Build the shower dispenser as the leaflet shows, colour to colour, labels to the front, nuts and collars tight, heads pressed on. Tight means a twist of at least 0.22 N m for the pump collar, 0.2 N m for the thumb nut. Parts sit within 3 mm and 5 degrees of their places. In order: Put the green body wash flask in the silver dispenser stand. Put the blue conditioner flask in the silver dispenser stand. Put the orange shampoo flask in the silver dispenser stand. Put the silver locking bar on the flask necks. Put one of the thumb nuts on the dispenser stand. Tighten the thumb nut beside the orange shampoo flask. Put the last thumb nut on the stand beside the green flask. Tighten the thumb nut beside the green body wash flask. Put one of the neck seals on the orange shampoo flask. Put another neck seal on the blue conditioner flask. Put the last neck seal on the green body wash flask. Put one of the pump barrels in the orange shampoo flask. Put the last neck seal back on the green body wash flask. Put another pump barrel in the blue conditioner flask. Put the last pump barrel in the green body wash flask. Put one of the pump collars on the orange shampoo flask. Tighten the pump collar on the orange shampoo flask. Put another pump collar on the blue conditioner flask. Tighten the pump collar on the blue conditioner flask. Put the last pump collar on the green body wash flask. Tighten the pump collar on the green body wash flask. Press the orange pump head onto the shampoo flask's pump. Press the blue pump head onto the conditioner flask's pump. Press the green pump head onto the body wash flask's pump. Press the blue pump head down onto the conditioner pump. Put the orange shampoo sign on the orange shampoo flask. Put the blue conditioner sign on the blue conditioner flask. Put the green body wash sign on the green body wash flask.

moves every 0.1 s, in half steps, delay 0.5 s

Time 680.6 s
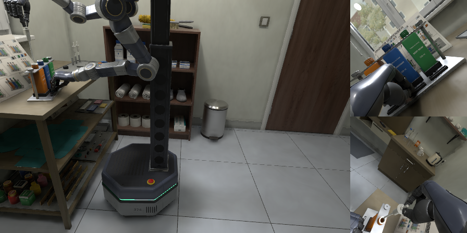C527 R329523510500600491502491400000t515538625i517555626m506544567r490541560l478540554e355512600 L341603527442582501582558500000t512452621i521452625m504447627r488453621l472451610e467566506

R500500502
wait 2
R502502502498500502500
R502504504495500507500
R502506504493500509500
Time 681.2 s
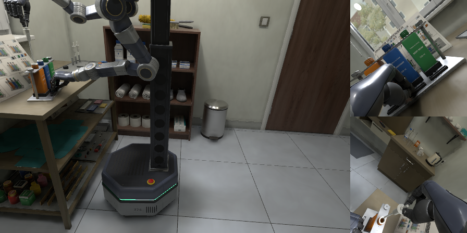C527 R329523510500600491502491400000t515538625i517555626m506544567r490541560l478540554e355512600 L341603527442582501582558500000t512452621i521452625m504447627r488453621l472451610e467566506

R502506504495500507500
R502504502
hold
hold
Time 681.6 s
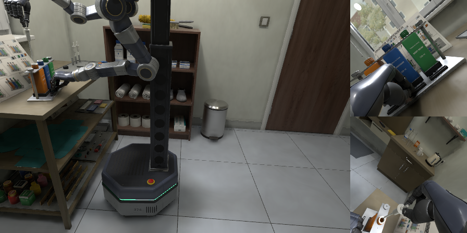C527 R329524511498599489502489401000t515538625i517555626m506544567r490541560l478540554e356514602 L341603527442582501582558500000t512452621i521452625m504447627r488453621l472451610e467566506

hold
R502500498504500498500
R500500496508500495500
R497498494507500493500
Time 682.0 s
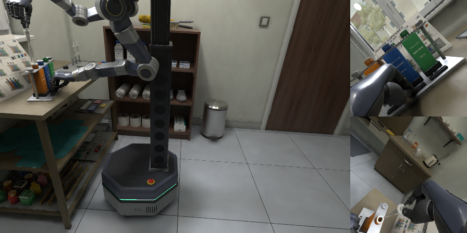C527 R329525511495599487503487401000t515538625i517555626m506544567r490541560l478540554e356516603 L341603527442582501582558500000t512452621i521452625m504447627r488453621l472451610e467566506

R499498494507500493500
hold
R502500500502500500500
hold
hold
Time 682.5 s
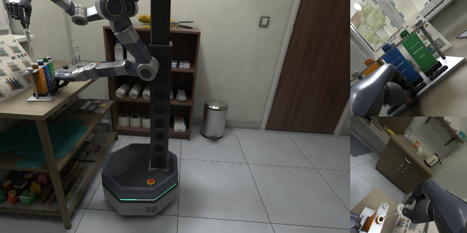C527 R329525511498600490502490400000t515538625i517555626m506544567r490541560l478540554e356514601 L341603527442582501582558500000t512452621i521452625m504447627r488453621l472451610e467566506

R500500500
R500506500502500500500
R500524502t501506498i500495499
R500542502
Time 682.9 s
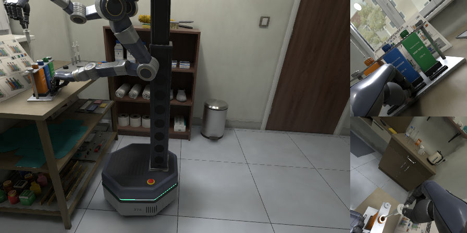C527 R328525510500600493502493400000t515538625i517555626m506544567r490541560l478540554e355513600 L341603527442582501582558500000t512452621i521452625m504447627r488453621l472451610e467566506

R500558500
R502568500e509536513
R504570500
R504566502
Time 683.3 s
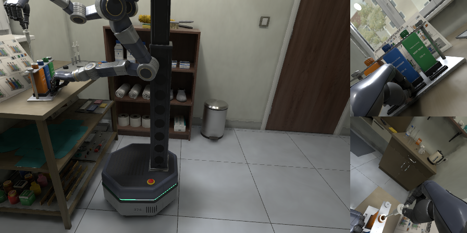C527 R328527511500600494502494400000t515538625i516555626m506544567r490541560l478540554e355514600 L341603527442582501582558500000t512452621i521452625m504447627r488453621l472451610e467566506

R504552500
R502540500
R500536500
R500538502
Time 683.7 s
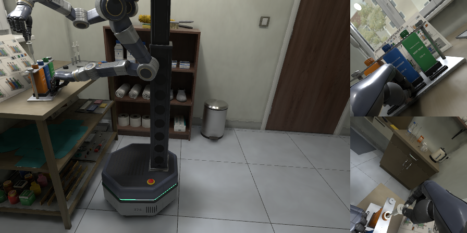C527 R328542511501600494502494400000t516539624i516555626m506544567r490541560l478540554e357522602 L341603527442582501582558500000t512452621i521452625m504447627r488453621l472451610e467566506

R502538502
R504536500
R502528500e504510504
R500520500e502504504
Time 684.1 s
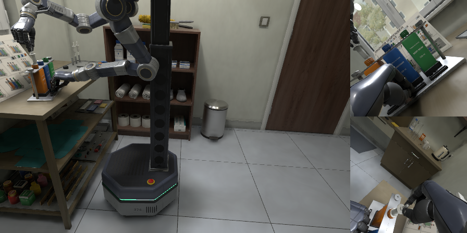C527 R328552511500600494502494400000t516539624i516555626m506544567r490541560l478540554e360528603 L341603527442582501582558500000t512452621i521452625m504447627r488453621l472451610e467566506

R500510500
hold
Rt500504499m500500501
hold
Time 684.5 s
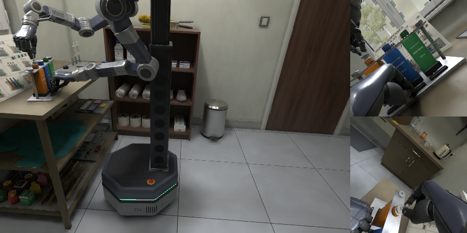C527 R328560511501600494502494400000t516539624i516555626m506544567r490541560l478540554e361532604 L341603527442582501582558500000t512452621i521452625m504447627r488453621l472451610e467566506

Rt500503499i501496498
Rt500501500i500499500m500500499
Rt500499500i500501500m500500499
Rt500498500i499502500
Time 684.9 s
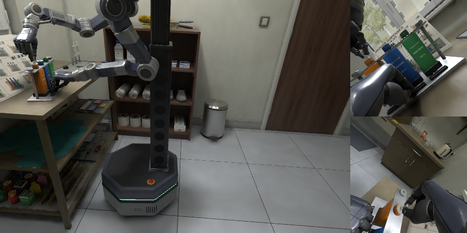C527 R328561511500600494502494400000t516539624i516555626m506544567r490541560l478540554e362533604 L341603527442582501582558500000t512452621i521452625m504447627r488453621l472451610e467566506

Rt500497500i499503500
Rt500496500i499505500
Rt500489500i499512500m500500502r500500502l500500502
Rt500484500i499516499m500499504r500498503l500499504
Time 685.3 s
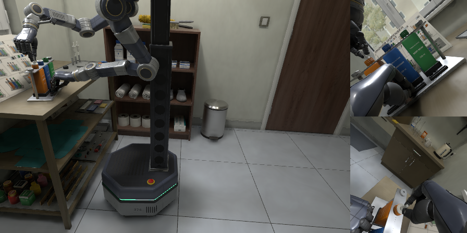C527 R328561511500600494502494400000t516538625i516556626m506544567r490541560l478540554e362533604 L341603527442582501582558500000t512452621i521452625m504447627r488453621l472451610e467566506

Rt500487500r500498503
Rm500499504r500499503l501499503
Ri500502500m500500502
Rm500500502
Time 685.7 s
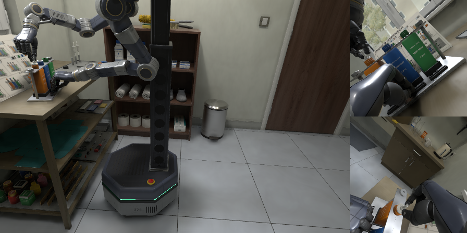C527 R328561511500600494502494400005t515533625i515561626m506544568r490541560l478540555e362533604 L341603527442582501582558500000t512452621i521452625m504447627r488453621l472451610e467566506

R502494500m500501502r500501501
R500478500r500501501
R498460504
R501452524500502500500r500500501
